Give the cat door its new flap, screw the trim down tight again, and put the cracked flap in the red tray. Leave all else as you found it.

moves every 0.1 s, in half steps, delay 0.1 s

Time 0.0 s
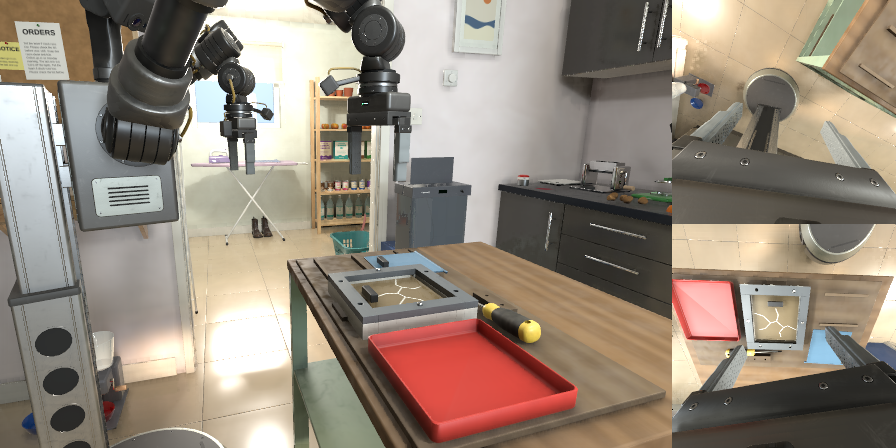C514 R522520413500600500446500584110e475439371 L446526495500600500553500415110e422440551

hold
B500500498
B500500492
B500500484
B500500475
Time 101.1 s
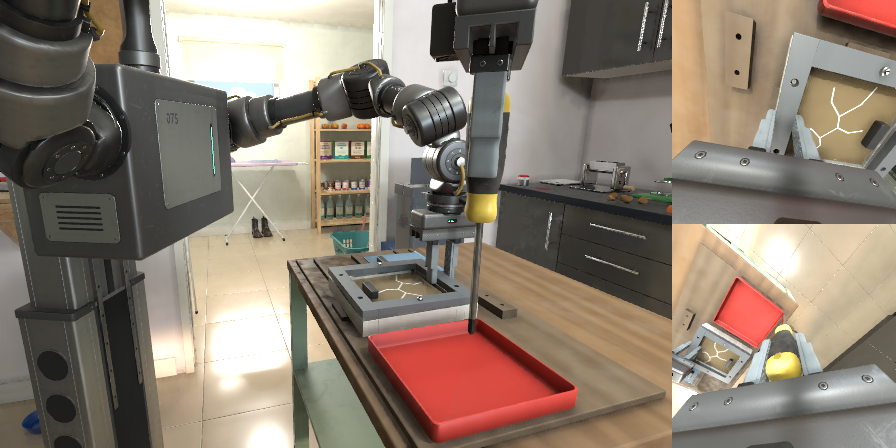C514 R534509327500600500463500407032e472438317 L553568416499600500404499471024e522479467

L497512501
hold
hold
L498502499
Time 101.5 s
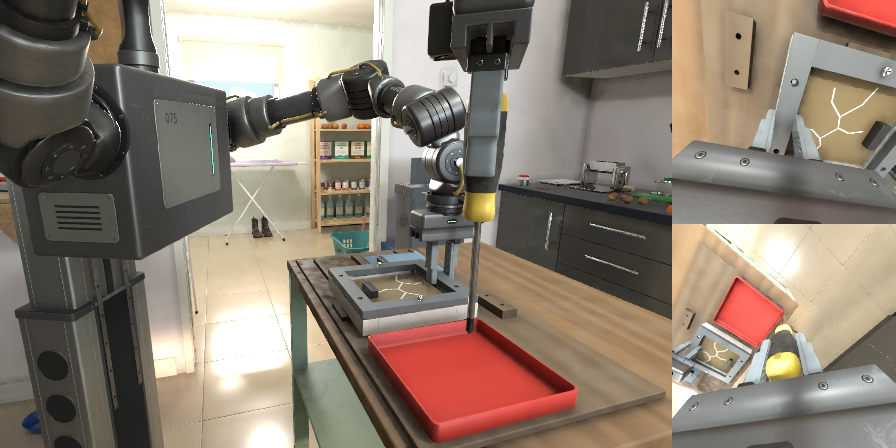C514 R534509327500600500463500407032e472438317 L553568416499600499404499471024e523480467

L498494499
L496492498
L496494498
L496496498
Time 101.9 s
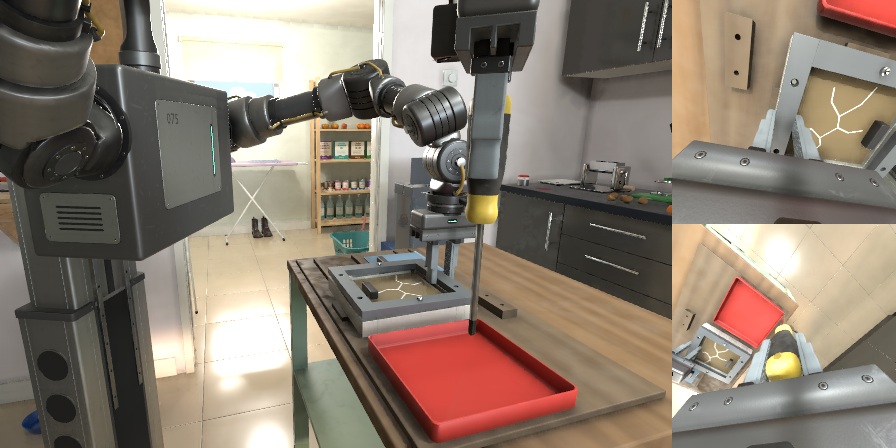C514 R534510327500600500463500407032e472438317 L553568416499600500404499471024e522479467

L496498498
L496500498
L497502501
L497500501
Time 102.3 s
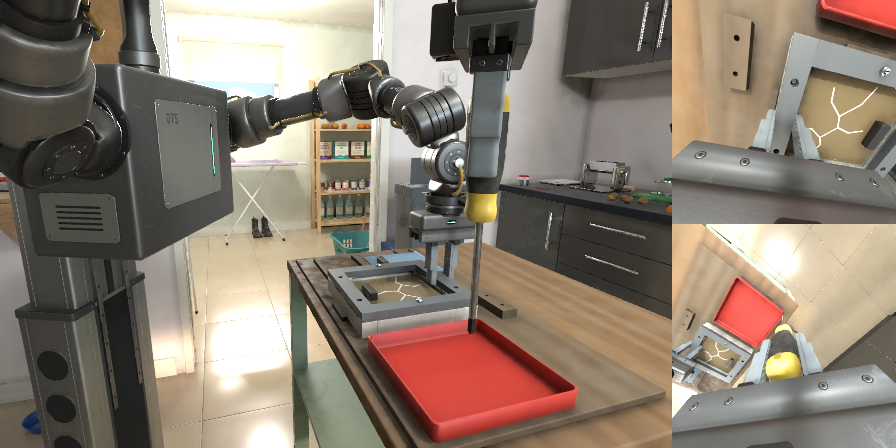C514 R534509327500600500463500407032e472438317 L552569416500600500404500471024e522480467

hold
hold
L497500501
L497502501
L497502501
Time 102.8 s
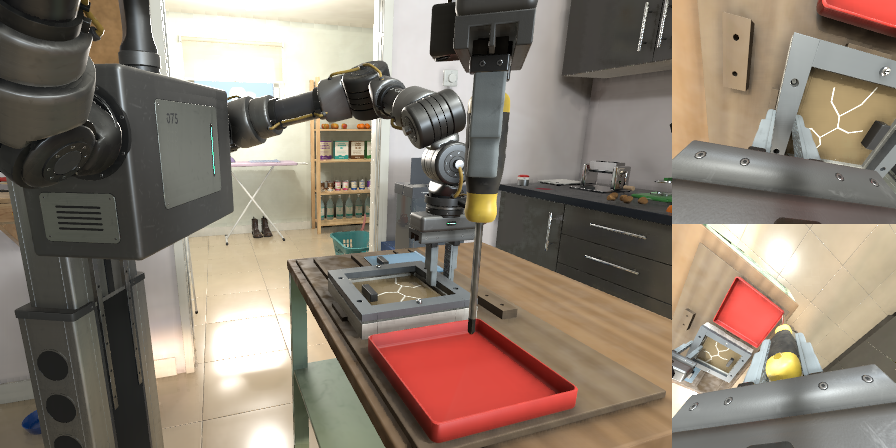C514 R534509327500600500463500407032e472438317 L553569416500600500404500471024e523480467

L497506501503500499515
L497504501503500499500
hold
hold
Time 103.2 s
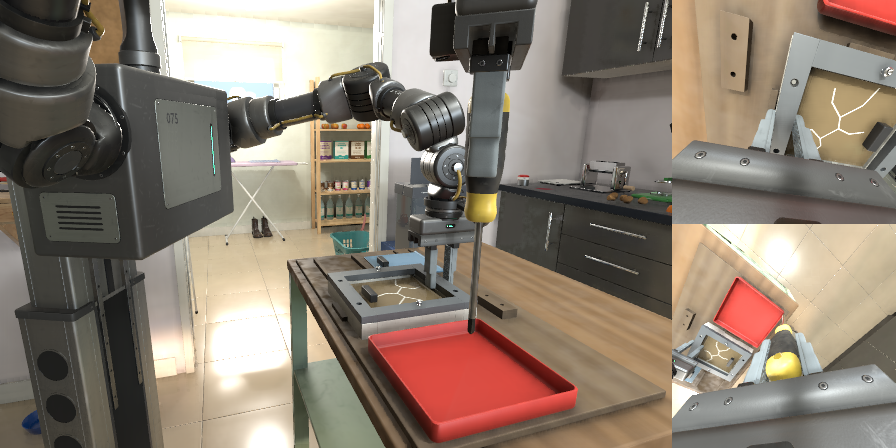C514 R534509327500600500463500407032e472438317 L552570416500600500404500471031e523481467

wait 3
L500500500
hold
L502500501
hold
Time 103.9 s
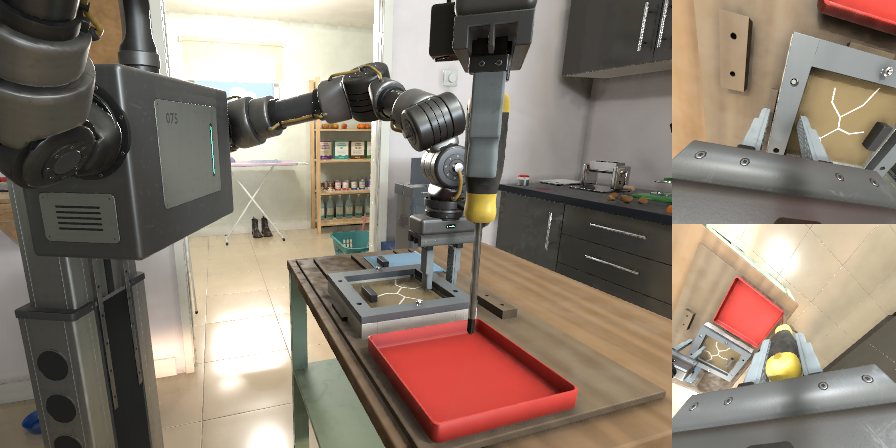C514 R534509327500600500463500407032e472438317 L552570416500600500404500471039e523481466

hold
hold
R497502516500498500500 L498484499
R497504536500496500500 L497466501498500499500
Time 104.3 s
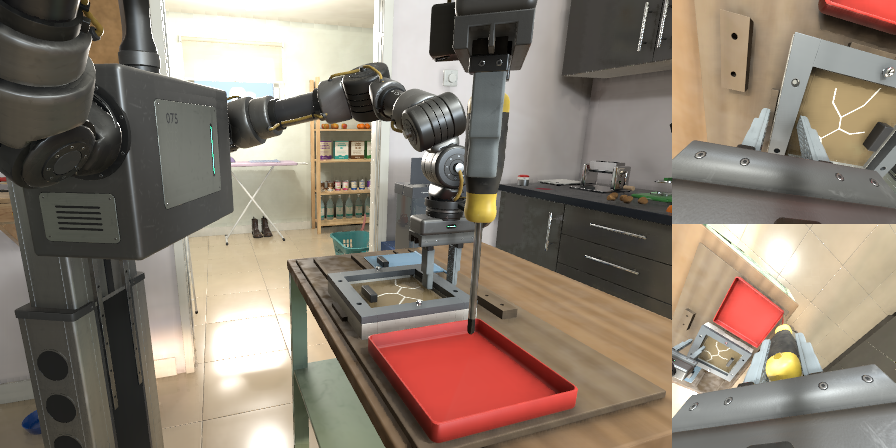C514 R534509327500600500463500407032e472438317 L553570416500600500404500471039e523481466

R494510570500492500500 L494448504495500498500e496458524
R493514598500488500500 L487444509488500497540
R490516619500484500500 L472458518475500493540
R490518623502484501500 L457480527461500489540
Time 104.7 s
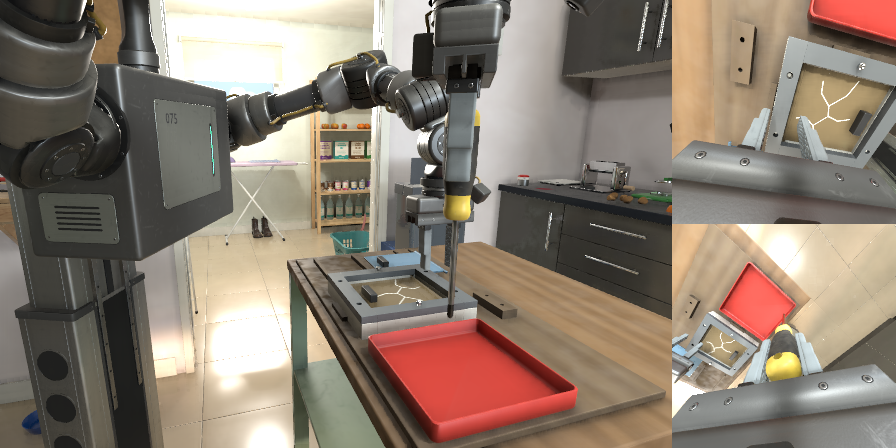C514 R533512342500600500470500405032e473438319 L551560416502600494404500471039e522474472

R491520626502484501500e527498543 L447492535449500486540
R491520626501484498500e529498553 L440492534443500485540
R490518623501484498500e531500558 L438490535441500484536
R488518622502484501500e534504566 L434490534441500484500
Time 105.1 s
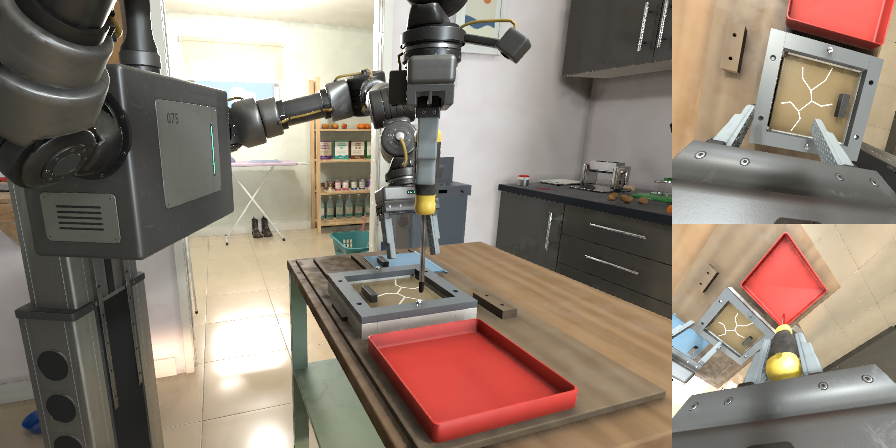C514 R531516367500600500481500402032e479437328 L540558423512591460404501471079e524478505

R488518622502484501500 L437490533443500485500
R490520623500484500500 L443490533447500487500
R490520623500484500500 L459492527458500490500
R490520623502484501500 L472494518475500493500
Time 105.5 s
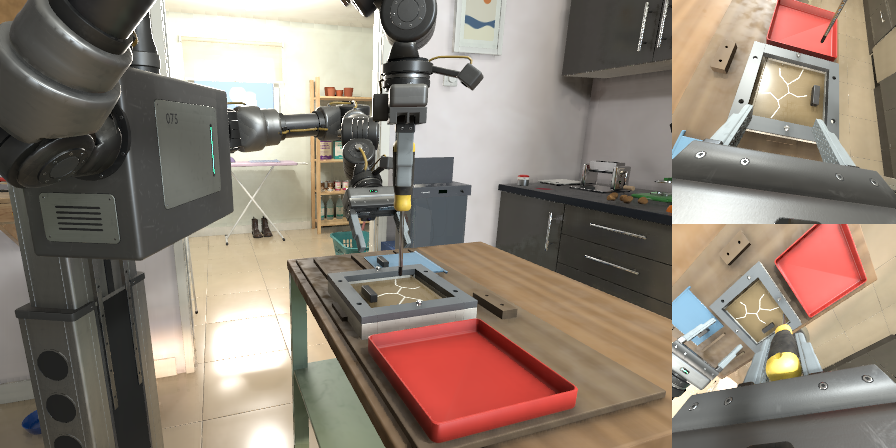C514 R529520392500600500492500400032e486439343 L528556430521568430404500471091e517495537

R491520621503484499500 L486498507486500496500
R491520617501486498500
R491518606500486500500e507512596
R492516595500488500500e503510585 L498500499
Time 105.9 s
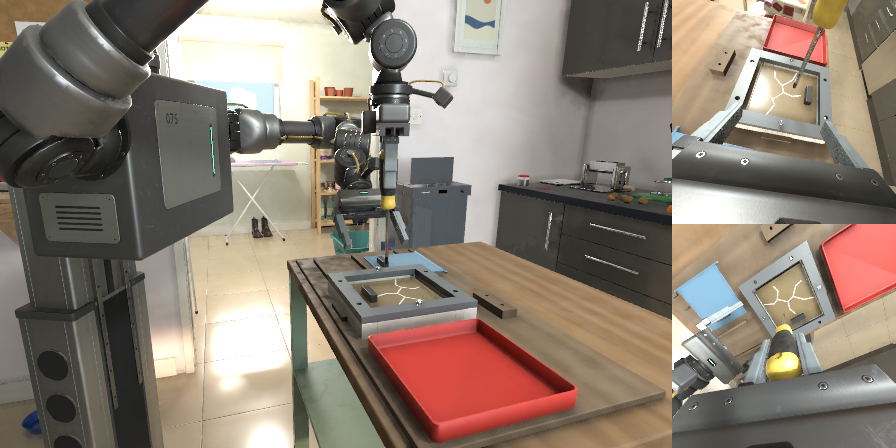C514 R527525417500600500503500400032e491442363 L525555431523562425404500471110e511502546

R494514566501492498500e501510555
R497512536503496499500
R500508509
R501506498
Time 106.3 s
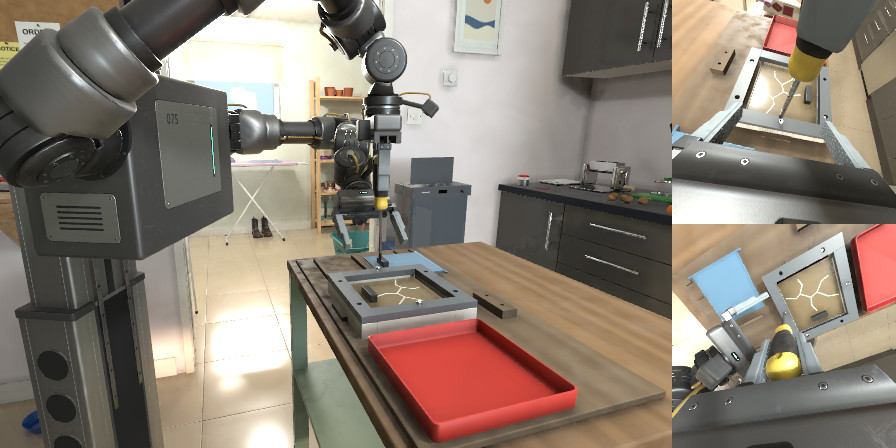C514 R526528429500600500508500400032e492444375 L525555432523561424404500471110e511502546

R499504497
hold
R499500502
hold
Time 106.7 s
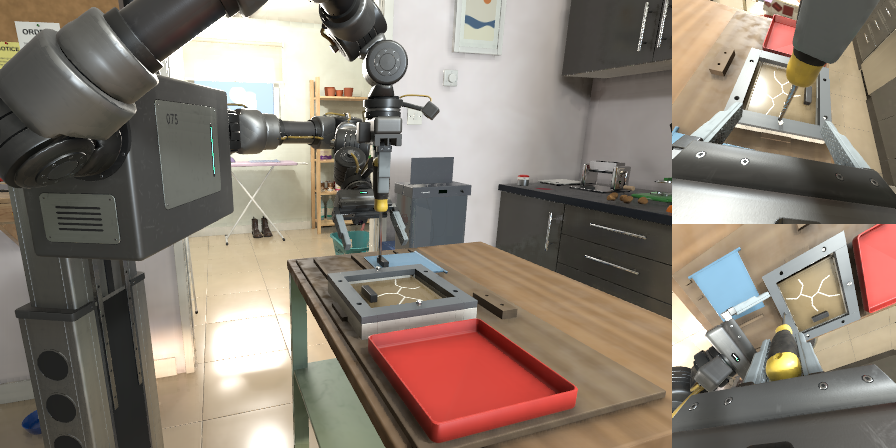C514 R526528429500600501508501400032e492445375 L525555431523561425404500471110e511502546

hold
hold
hold
hold
R495504498498458499500
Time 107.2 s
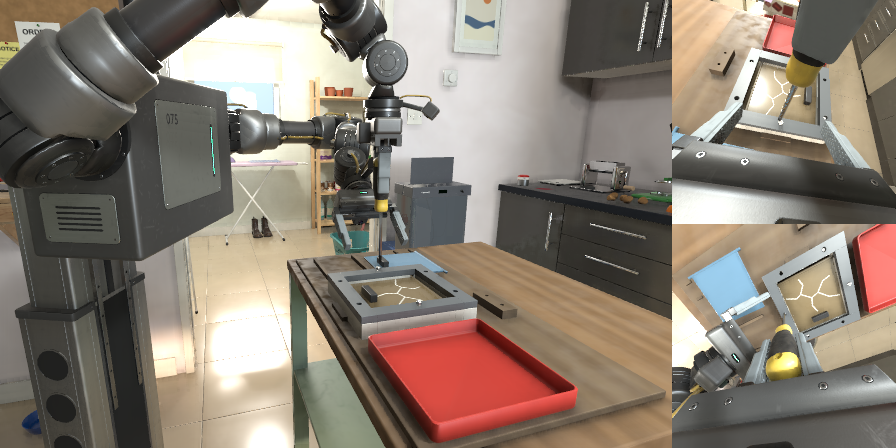C514 R526528429500600501508501400032e492445375 L525555431523562425404500471110e511502546

R494510495498416499500
R495508496500394500500
R497502497500394500500
R499498497500394500500
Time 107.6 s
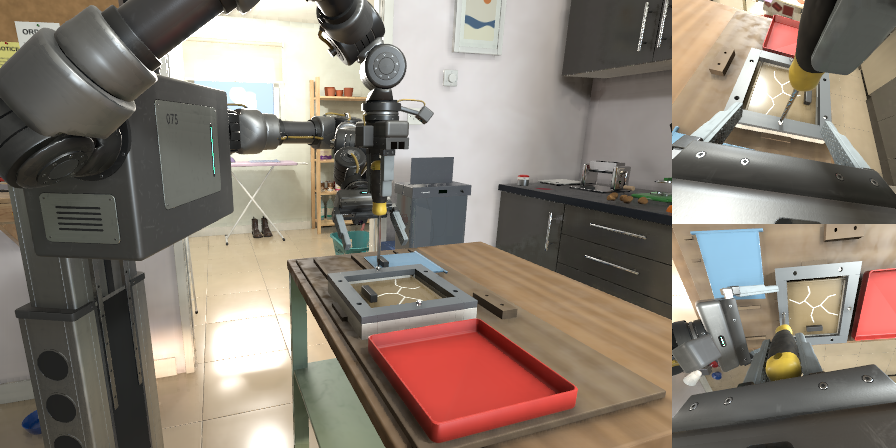C514 R525530428500600500552500415032e491443376 L525555431523562425404500471110e511502546

R501498498500396500500
R503498499500396500500e477476516
R501500498500402500500
R500506500500436500500
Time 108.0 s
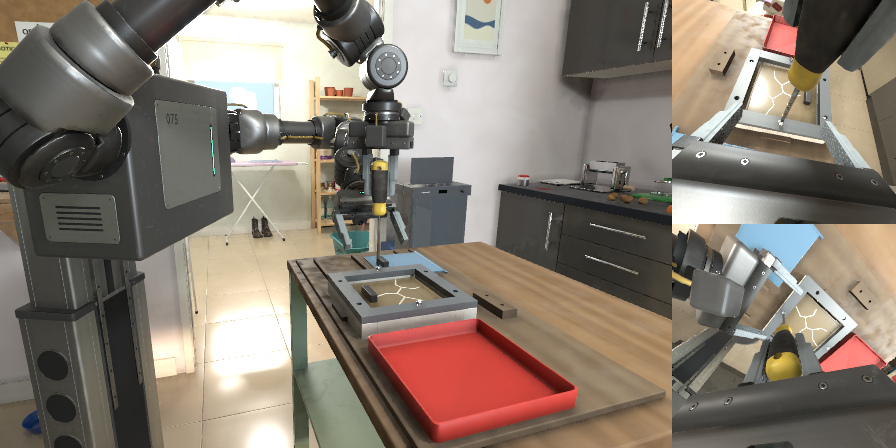C514 R525530428500600500596500473032e487439378 L525555431523562425404500471110e511502546

R500512500
R501510498
R498506499
hold
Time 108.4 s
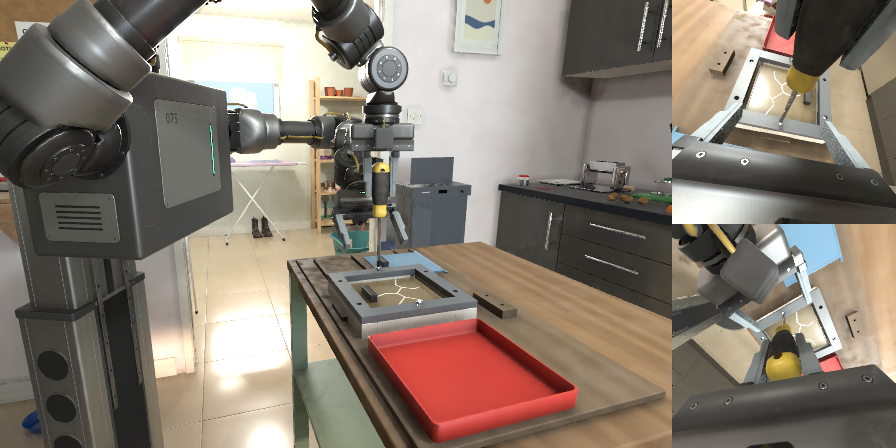C514 R525531428501600500600499501032e485437379 L525555431523561425404500471110e511502546

hold
R500506500499548502500
R499504502501598503500
R499504502502624501500
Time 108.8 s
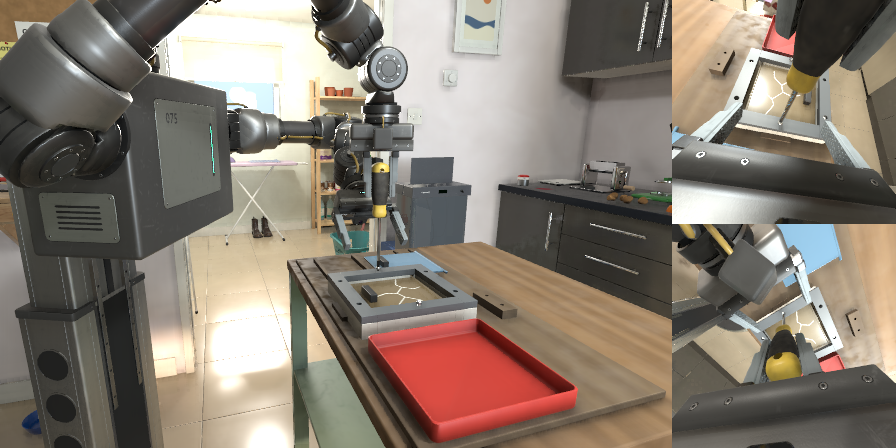C514 R525531428501600500600499491032e486438379 L525555431523561425404500471110e511502546

R500502500502624501500
R499502502500626500500
R499502502500626500500
R499502502500626500500e519524491
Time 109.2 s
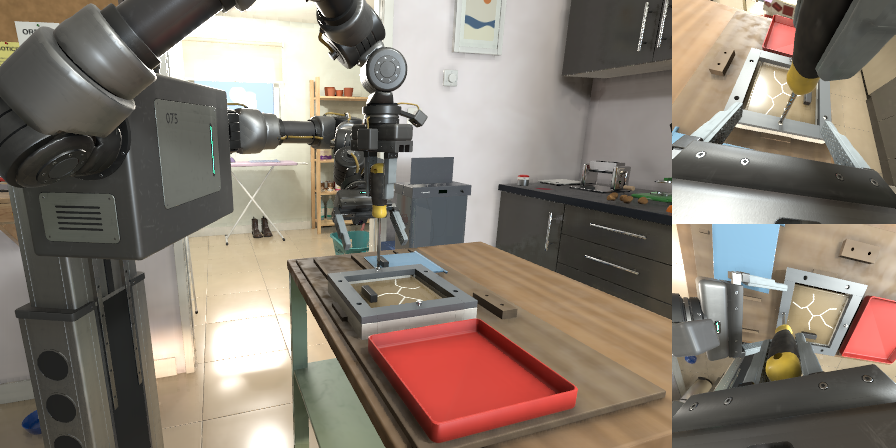C514 R525531429500600500557500418032e491443376 L525555431523562425404500471110e511502546

R501502503503626499500
R501502503501626498500
R502502501500626500500e512518497
R502502501500626500500e505508498
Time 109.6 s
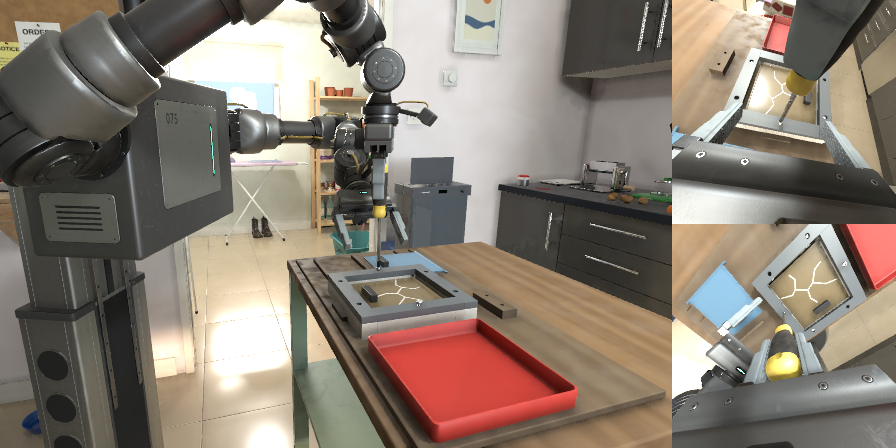C514 R525531429500600500473500404032e495448375 L525555431523562425404500471110e511502546

R502502501500624500500e500500500
R502502501500624500500e501500503
R503502499500624500500e501504503
R503502499500624500500e501502503
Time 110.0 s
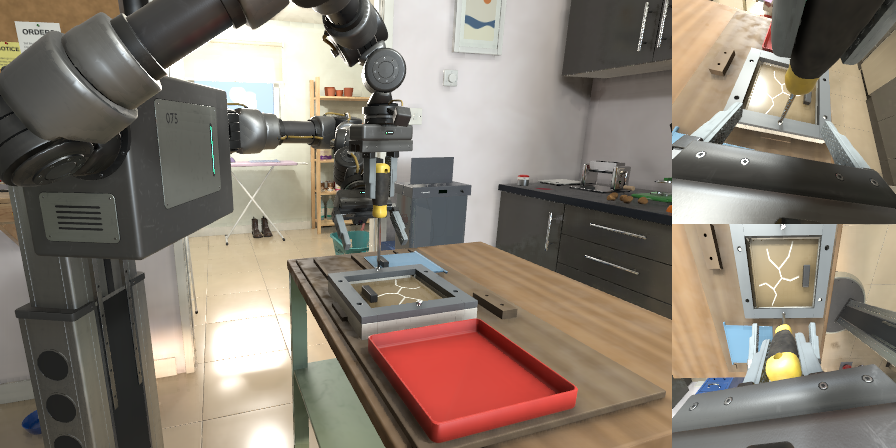C514 R525531429500600500408500461032e496449375 L525555431523561425404500471110e511502546

R503502499500618500500e502504501
R501502498500576500500
R501502498500530500500
hold
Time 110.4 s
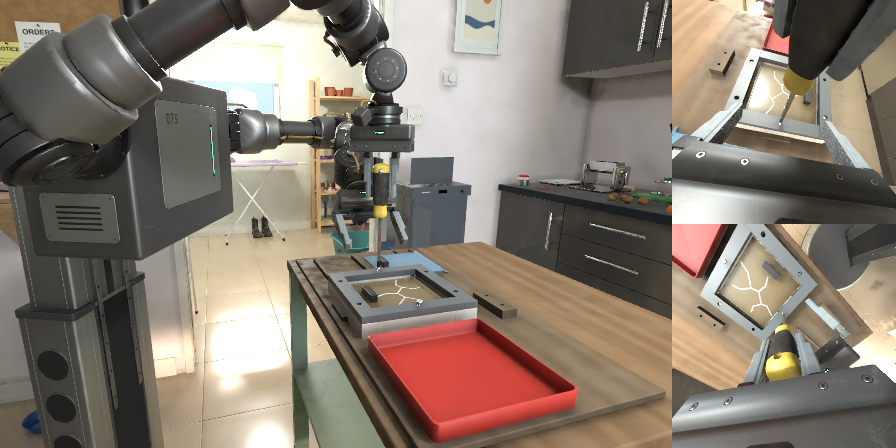C514 R526531429500600500406500534032e496450375 L525555431523561425404500471110e511502546

hold
hold
R499504502498452499500
R497504501498402499500
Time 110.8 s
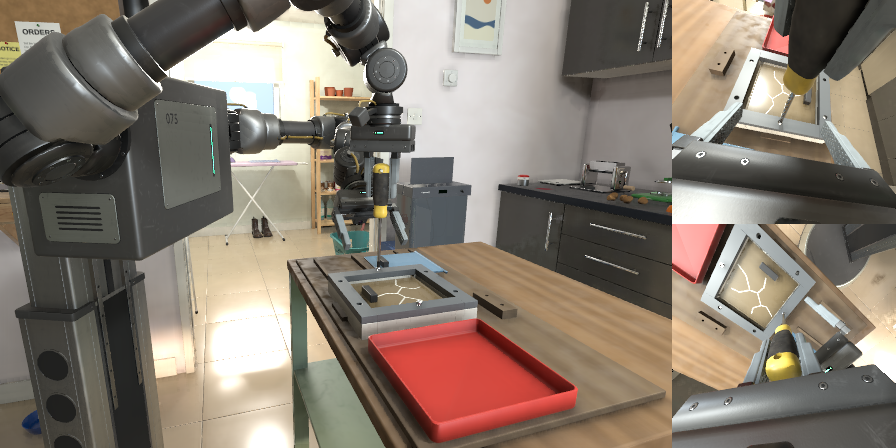C514 R526531429500600500406500534032e496450374 L525555431523561425404500471110e511502546

R497504501500378500500e482474511
R497504501500374500500
R497504501500372500500
R497504501500374500500
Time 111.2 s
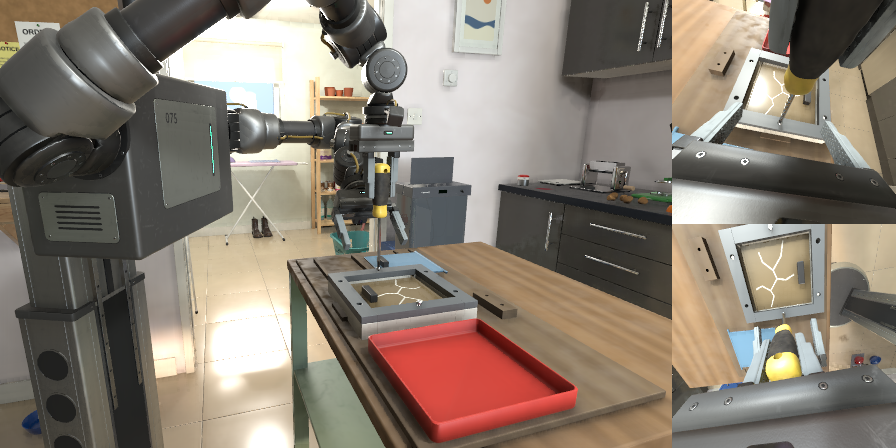C514 R525531429500600500412500453032e493445376 L525555431523562425404500471110e511502546

R498504499500374500500e477476512
R498504499500374500500
R499504497500374500500
R499504497500374500500
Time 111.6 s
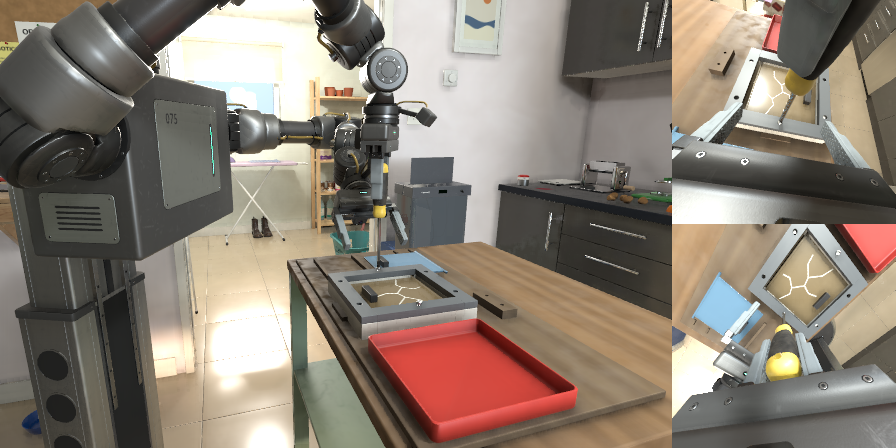C514 R525531429500600500479500402032e488440378 L525555431523562425404500471110e511502546

R499504497500374500500
R501504498500372500500e489490506
R501504498500374500500e497498501
R501504498500374500500e503502497
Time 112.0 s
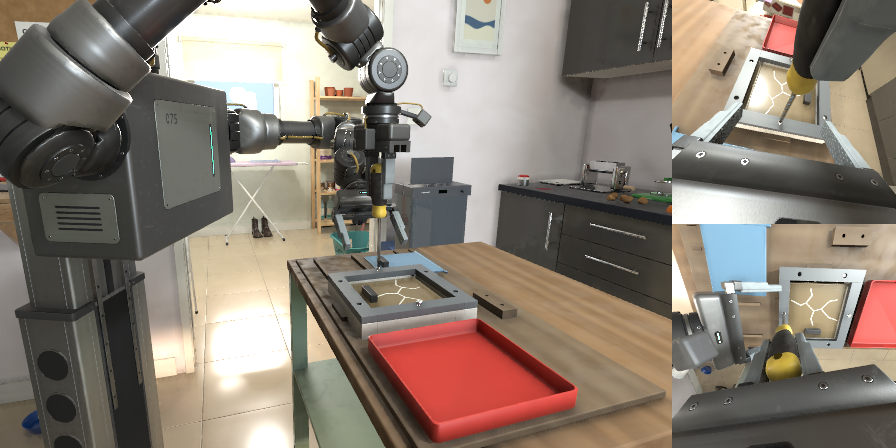C514 R525531428500600499561500421032e485437381 L525555431523561425404500471110e511502546

R503504499502374501500e503500497
R503504499502374501500e503502497
R503504499502374501500e503504497
R502504501500374500500e503504497
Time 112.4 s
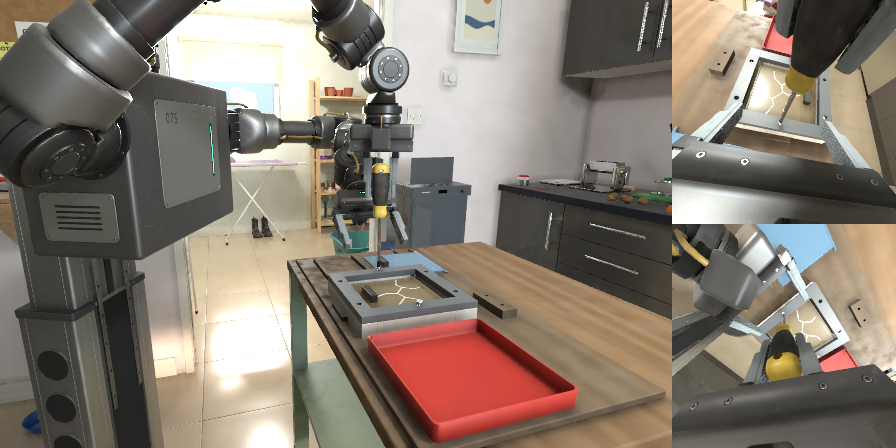C514 R525531428500600500600500497032e485437381 L525555431523562425404500471110e511502546

R502504501500374500500e504504502
R504504502500374500500e504504502
R504504502501374503500e504504502
R502504501499382502500
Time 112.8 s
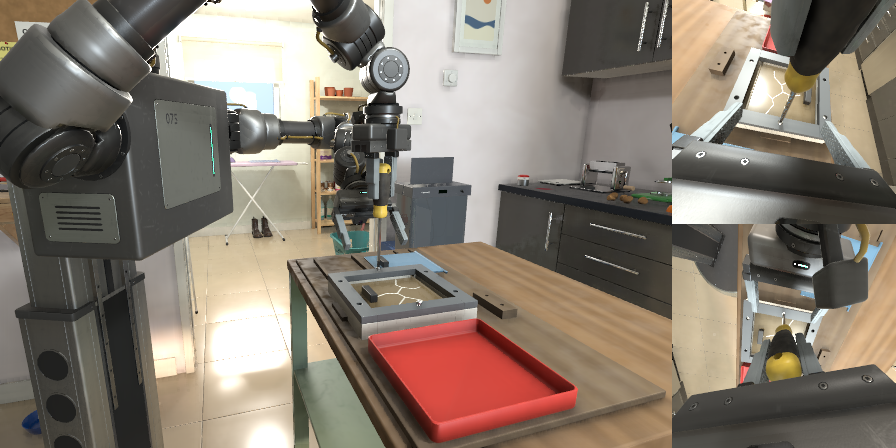C514 R526531428500600500567500574032e485437381 L525555431523561425404500471110e511502546

R499504502500422500500
R499504502500466500500
hold
hold
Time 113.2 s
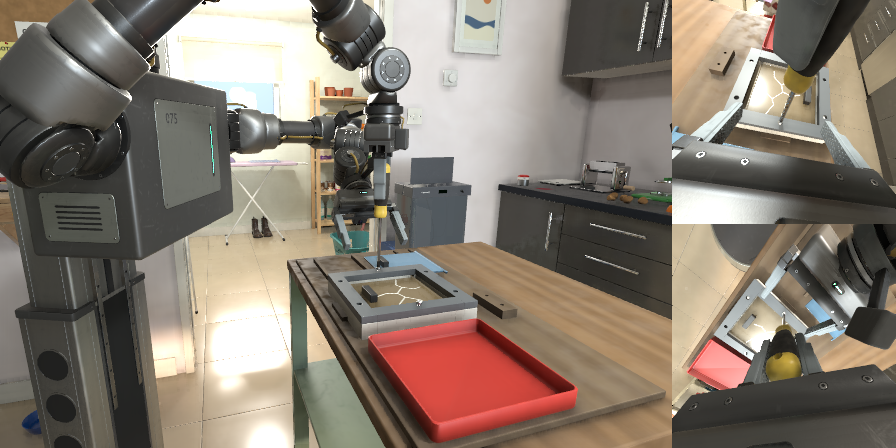C514 R526531428500600500528500596032e484436382 L525555431523561425404500471110e511502546

hold
R500486500
R499472497500502500500
R502468490500518500500
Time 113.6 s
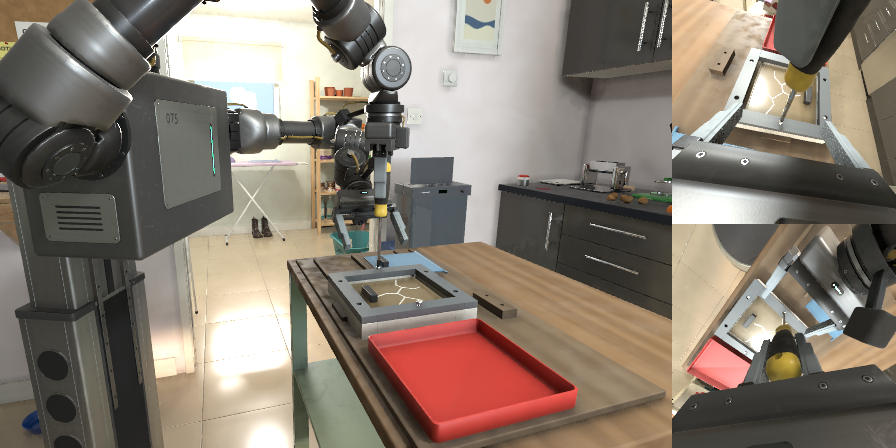C514 R526530428500600500528500596032e483436382 L525555431523562425404500471110e511502546

R505480480500542500500
R508490462500574500500
R512498449500600500500 L502500496
R516500441500614500500 L503500488
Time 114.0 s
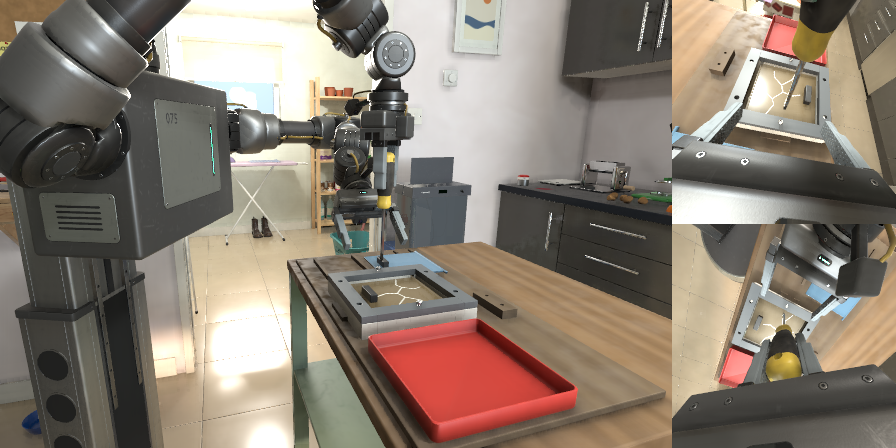C514 R528526423500600500562500579032e483435378 L525555431523561425404500471110e511502546

R517502439500622500500 L505500478
R517500439500624500500 L511500461e526494461
R515500439500624500500 L516500446e532492444
R515502439500622500500 L517500433e540494432
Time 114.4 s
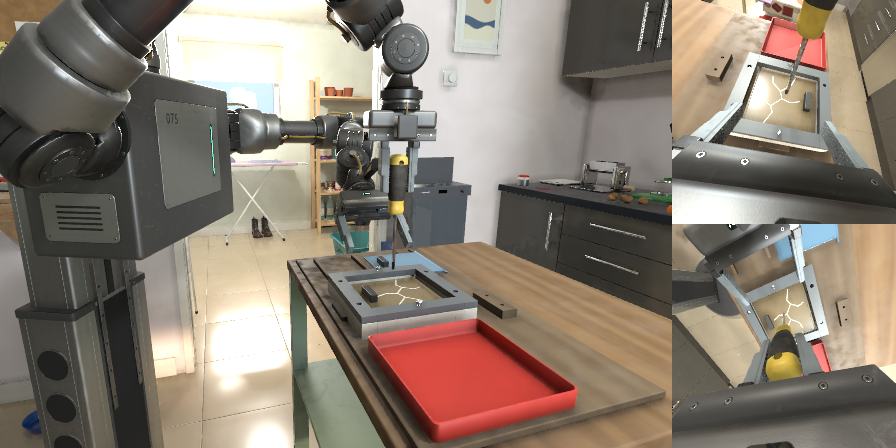C514 R531526411500600500600500504032e488438366 L527555426523561424404499471110e514502542

R515502439500624500500 L519500430e537496429
R515502439498624499500 L519500430
R515498443498622499500 L521496430
R513500447500614500500 L518500431
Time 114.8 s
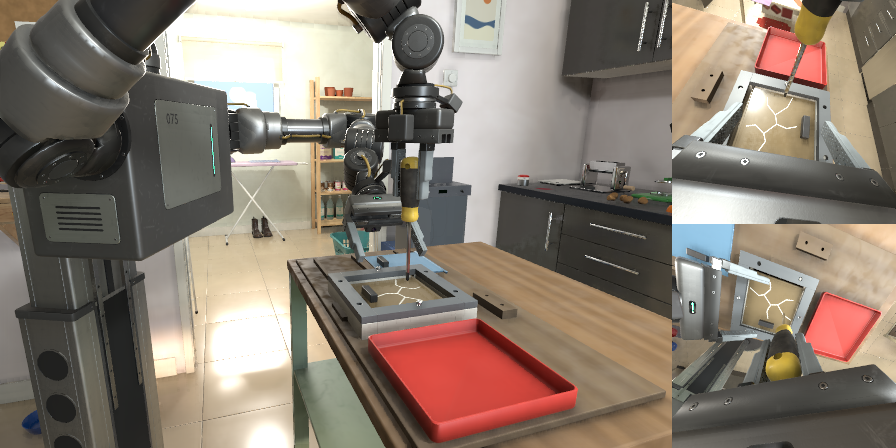C514 R534527398500600500567500425032e491442354 L531555411523562425404499471110e521501527

R513500453500598500500e502510466 L518500431
R509504467500568500500e495498482 L518500431
R504506482500538500500e496496494 L517498438
R498506495500514500500 L512498455
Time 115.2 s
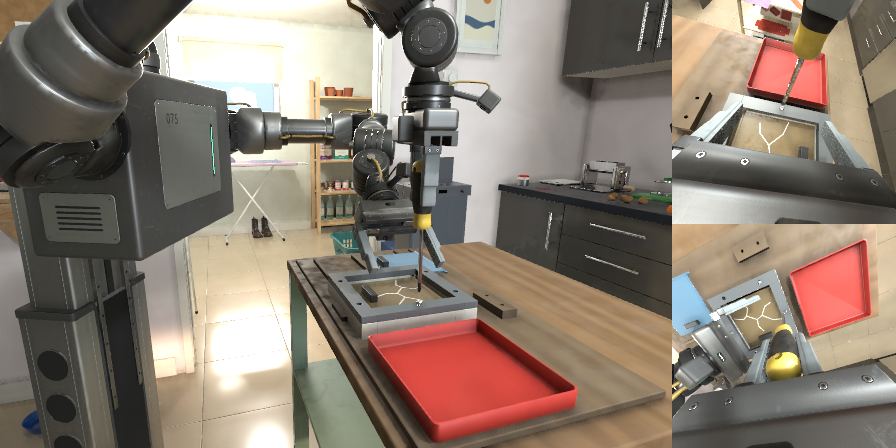C514 R537527390500600500512500401032e492445347 L535555397523562425404499471110e526501513

R498506499 L508498473
L504500486
hold
R500500500
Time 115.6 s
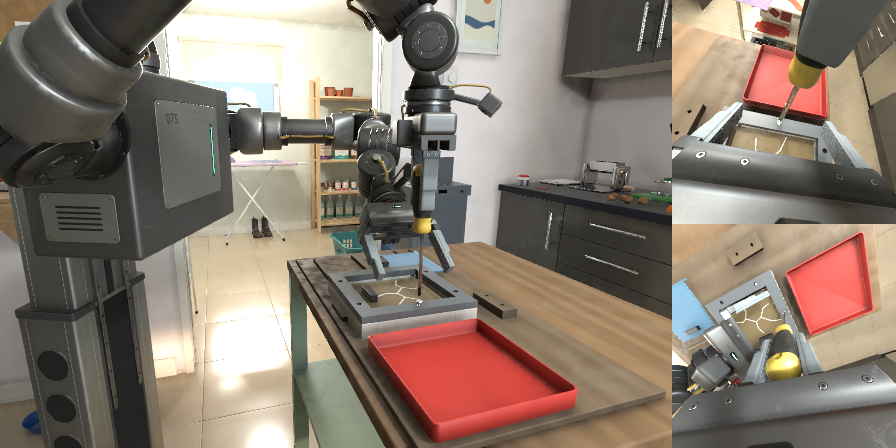C514 R537528389500600500509500400032e492445346 L537555391523562425404499471110e527501506

hold
L500500500
L500500500501502498500
R500500500500502500500
L500500500500500500500
hold
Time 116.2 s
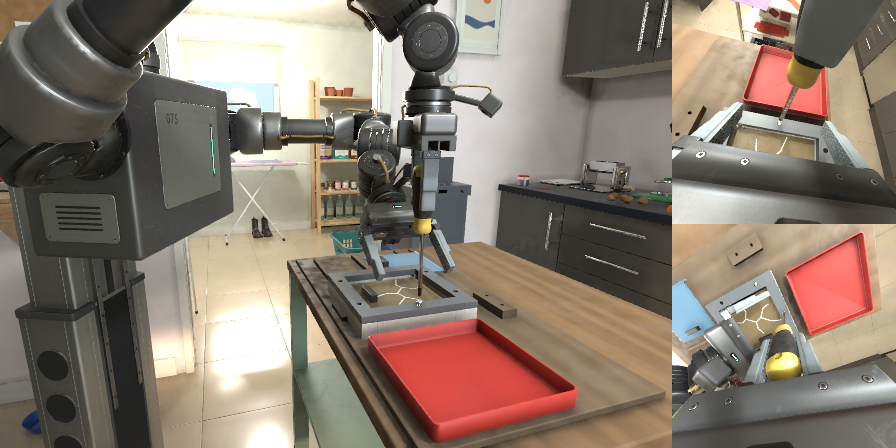C514 R537529389500600500508500400032e492445346 L537555391523562425404500472110e527501506

R500502500500476500500
R498506499498432499500
R498508499498398499500
R500504500500386500500
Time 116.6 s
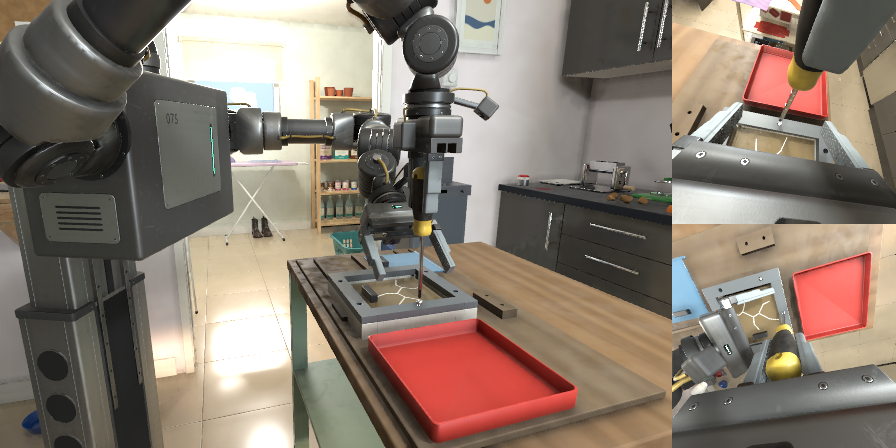C514 R537530389500600499538499407032e492445346 L537555391523562425404500471110e527501506

R500500500502386501500
R501498498500388500500e484476515
R501502498500412500500
R500510500500454500500
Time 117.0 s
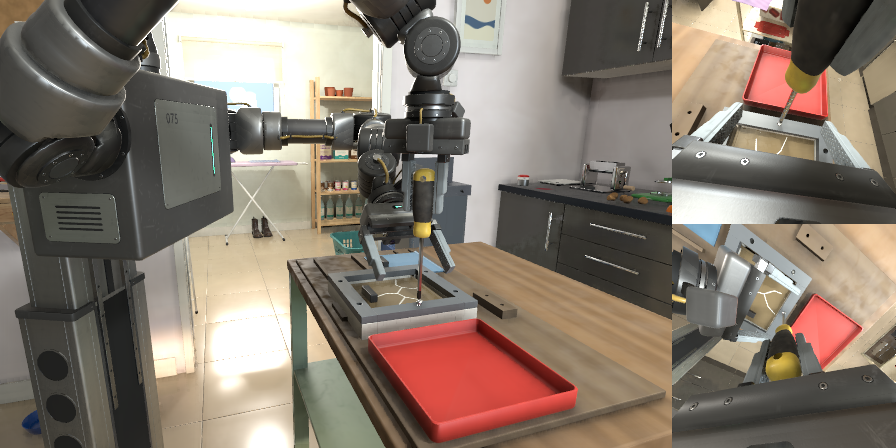C514 R537530389500600499592500462032e490441349 L537555391523562425404500471110e527501506

R500512500
hold
hold
R500506500502550501500
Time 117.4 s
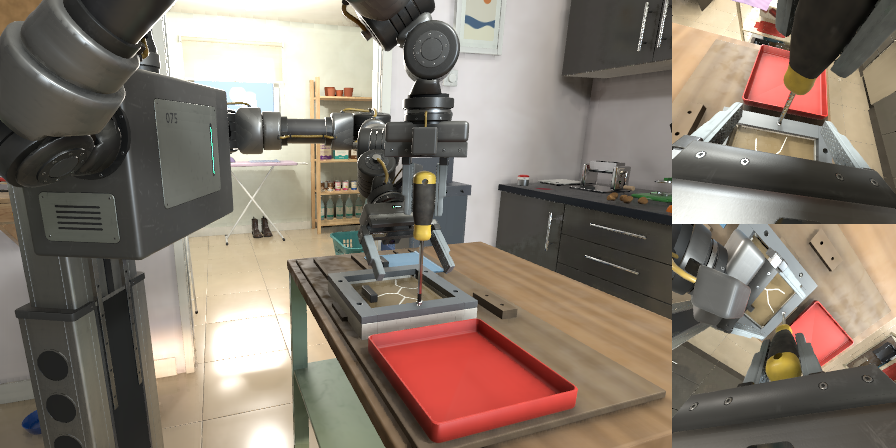C514 R537531389501600499596499473032e489440350 L536555391523562425404500471110e527501506

R500504500502598501500
R500504500502624501500
R500504500502626501500
R500504500500628500500e514522489
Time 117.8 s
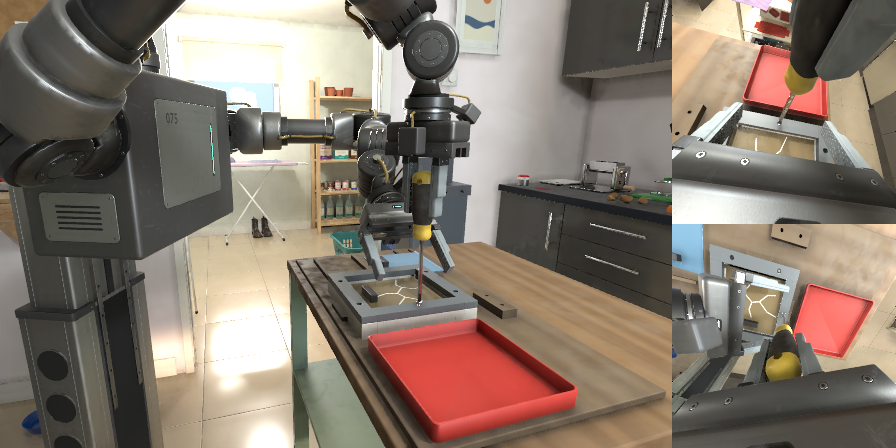C514 R537531389500600500561500421032e491443347 L537555392523562425404500471110e527501506

R500504500500628500500
R500504500500626500500
R501502498500626500500e506510496
R501504498500626500500
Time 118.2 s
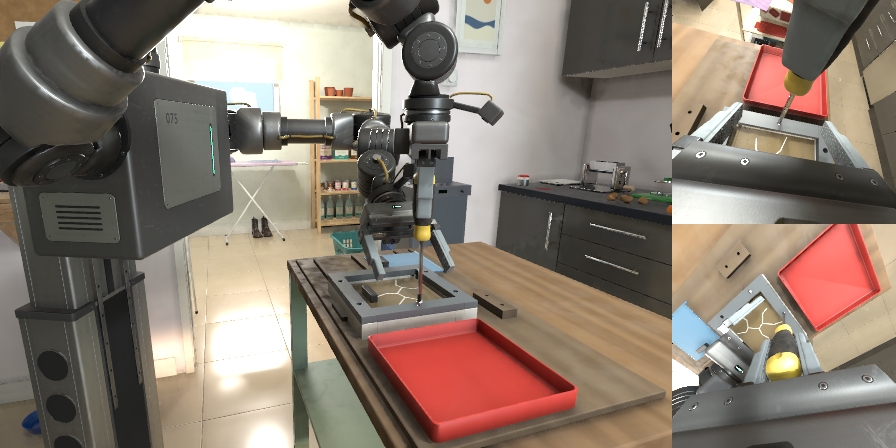C514 R537531390500600500477500403032e494448345 L537555392523562425404500471110e527501506

R501504498498626499500e499498506
R501504498497624501500
R501504498497624501500e500496509
R501504498497624501500
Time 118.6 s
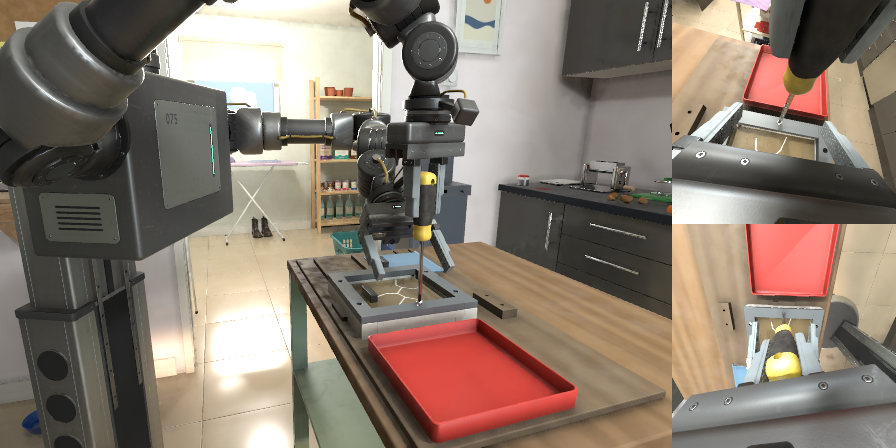C514 R537531390501600501410501456032e494449344 L536555392523562425404500471110e527501506

R501504498497626501500e500496509
R500504496499624502500e501498507
R500502496499616502500e497494507
R499502497497576501500
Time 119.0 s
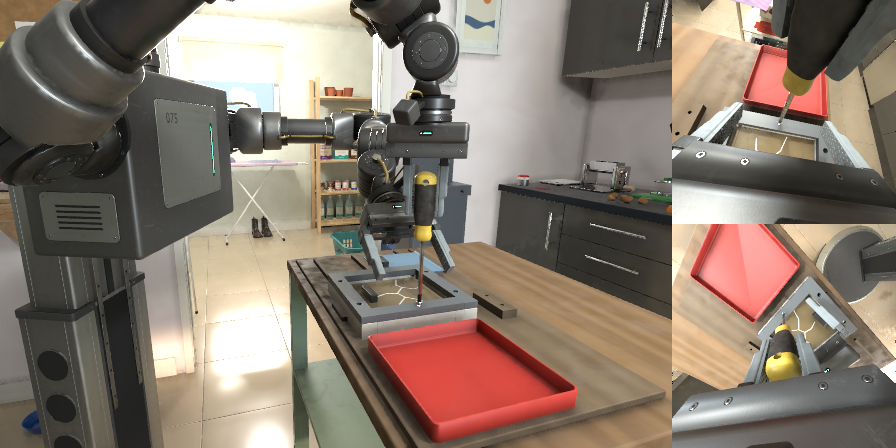C514 R537531390501600501409500541032e494449344 L537555392523562425404500471110e527501506

hold
hold
R497502497499500502500
hold
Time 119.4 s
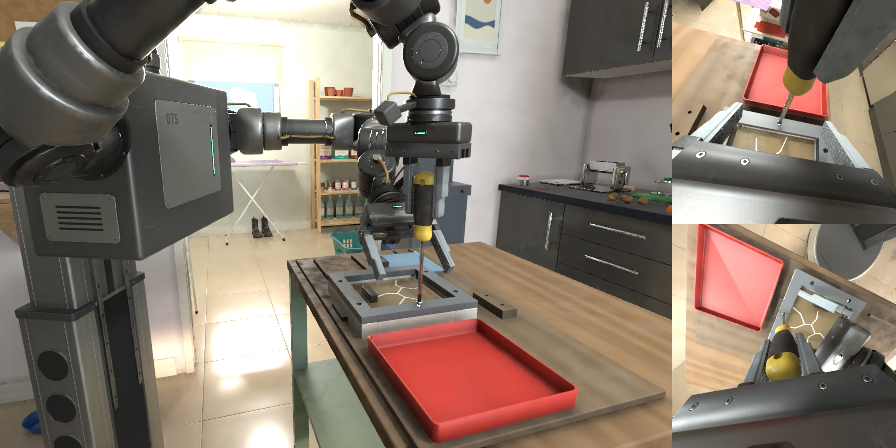C514 R538531390501600501421501561032e494448345 L537555392523562425404500471110e527501506

hold
R499504502497452503500
R500504504497402503500e492480527
R500504504497378501500
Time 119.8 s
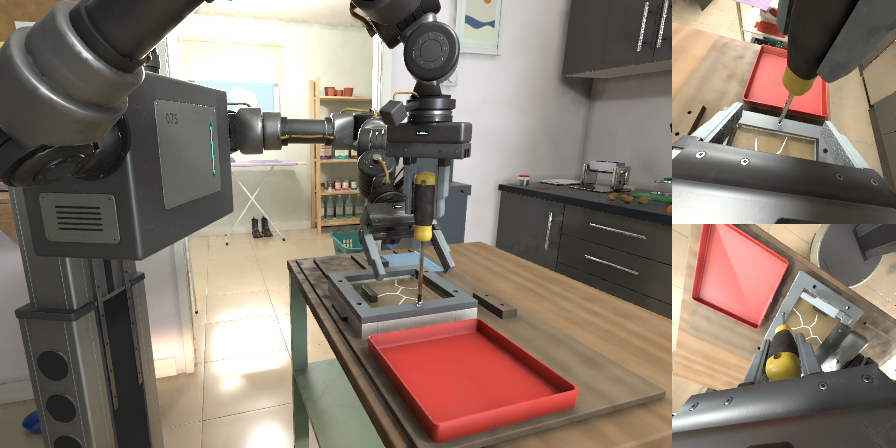C514 R538531390501600501410500543032e494448345 L537555391523562425404500471110e527501506

R497504503498376499500
R497504501500374500500e485478518
R498504499499374502500
R498504499499374502500
